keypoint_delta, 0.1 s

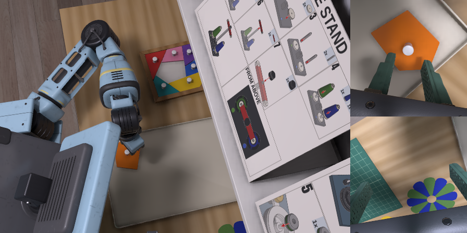R 7 1113 111, 0 100 0, -1 0 100, 110. L -73 1339 499, 0 100 1, -65 0 76, 37. Base. Camera 1399, 5 91 41, 100 -6 0

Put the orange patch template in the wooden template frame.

R500500500 L495506494502500500498500497
